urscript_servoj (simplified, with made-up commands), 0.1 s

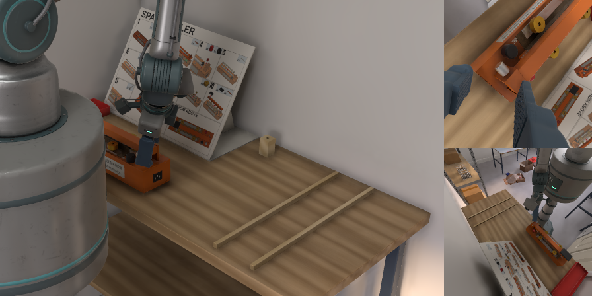R joints -9 57 133 136 38 -80, 422 170 129, 23 48 -85, 70 53 48, 53. Torso joints 404. Base. Camera -418 -1043 895, 58 67 -47, 77 -64 4
servoj([-0.1534, 0.9992, 2.3172, 2.3661, 0.6703, -1.3984])
rq_move(104)
set_torso([0.404])
set_base([0.000, 0.000, 0.0000])

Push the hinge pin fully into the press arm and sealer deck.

servoj([-0.1467, 0.9919, 2.3095, 2.3601, 0.6648, -1.2444])
rq_move(90)
